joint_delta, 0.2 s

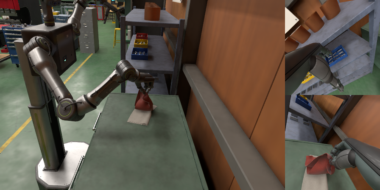R joints 38 44 97 76 -83 -23, 694 -328 1221, 17 20 -96, 62 74 26, 0, tips 17 55 147, 28 74 148, 7 70 148, -12 51 67, -26 49 61. L joints 42 117 130 111 -78 48, 400 408 1498, 0 0 -100, -100 0 0, 114, tips 18 13 147, 25 -124 148, 5 -125 149, -15 -125 145, -33 -123 122. Torso joints 896. Camera 681 -1287 1707, 0 88 -47, 100 2 5

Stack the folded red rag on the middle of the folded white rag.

R503507425587469357500t503519492i499492498m499490496r500500500l501499501 L499501500500500500500t500500500
